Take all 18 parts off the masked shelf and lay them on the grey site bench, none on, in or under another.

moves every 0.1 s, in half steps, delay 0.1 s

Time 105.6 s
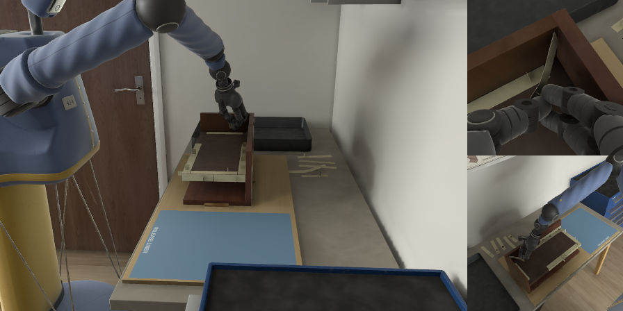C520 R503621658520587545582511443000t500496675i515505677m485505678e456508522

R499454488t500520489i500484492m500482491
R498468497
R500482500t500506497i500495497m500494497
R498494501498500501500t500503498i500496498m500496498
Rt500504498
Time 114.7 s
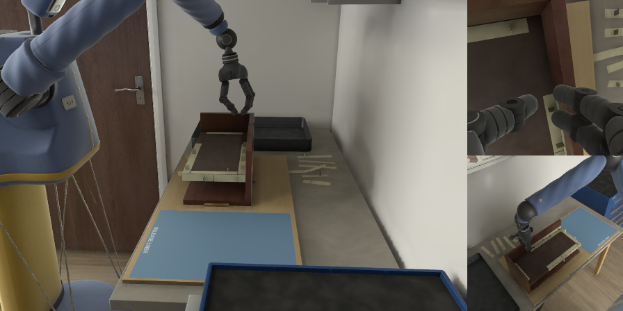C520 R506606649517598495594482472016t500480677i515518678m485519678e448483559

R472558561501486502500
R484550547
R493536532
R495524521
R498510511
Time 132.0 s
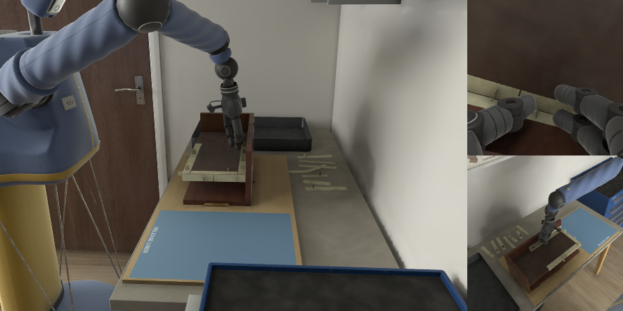C520 R505626607512599508479495598017t500480676i515518678m485519678e449508507

R511524502t500504500i500494500m500495500
R507516503t500504500i500494499m500495500
R503508500t500504500i500494499m500495500
Rt500504500i500494500m500495500
Rt500504500i500495500m500495500
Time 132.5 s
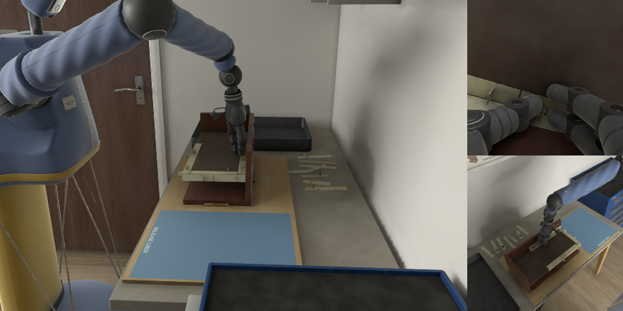C520 R507631607512599508479495598004t500485676i515510678m485513678e451511508

Rt500504500m500495500
Rt500504500
Rt500502499i500498499m500498499
Rt500509496i500492497m500492497
Rt500517491i500485493m500486493
Rt500516492
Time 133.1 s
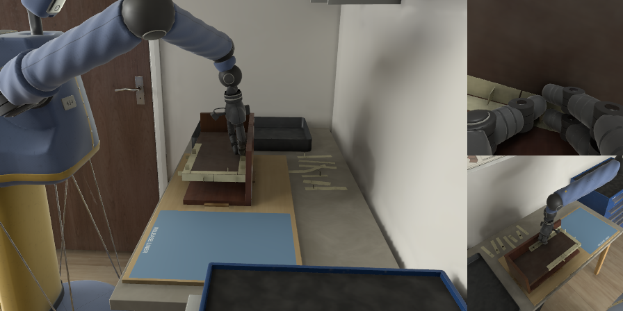C520 R507631607512599508479495598000t500491675i515504677m485507678e451511508

Rt500514493i500489495
Rt500515492i500488494m500486493
Rt500518491i500487494m500484493
Rt500519490i500486493m500483492
Ri500486493
Rt500519490
R500496503
R500494503
Rm500483491
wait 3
R499494506
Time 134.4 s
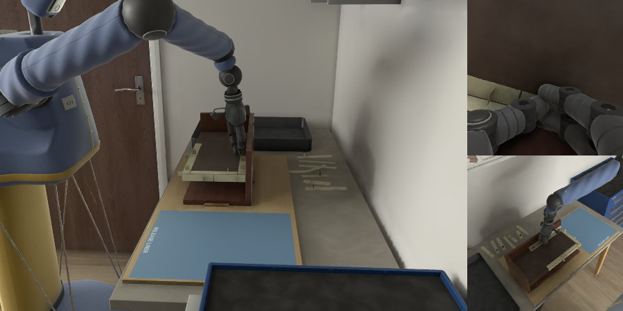C520 R507631607512599508479495598000t500493675i515502676m485506677e451511508

R499494508
R496494512i500486493
R491494516
R487494516e502496506
R480494517t500519489m500484492e501496504
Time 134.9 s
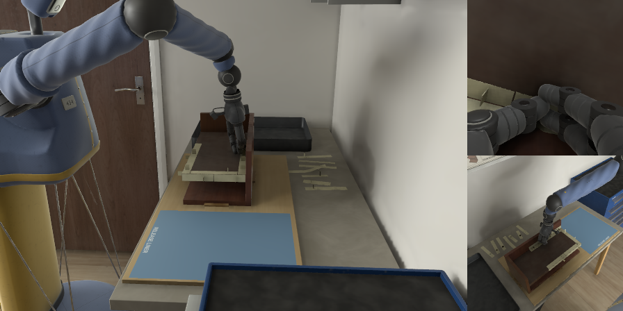C520 R506631609512599508479495598000t500494675i515502676m485504677e452511509

R473494517i500485492e500496503
R473494517t500517491i500487493m500487493
R473492517t500511495i500491496m500491496
R471492518
R471494518t500510495i500492496m500492496
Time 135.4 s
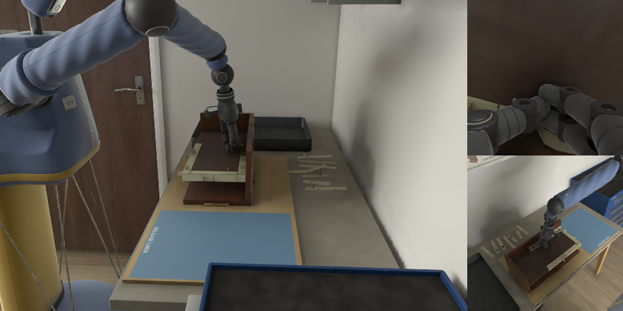C520 R499630613512599508479495598000t500493675i515502677m485504677e452509511

R471494518t500508497i500494498m500495498
R471494518m500494497
R470494516
R467496516t500508496i500493497
R463490516i500492497e498490504
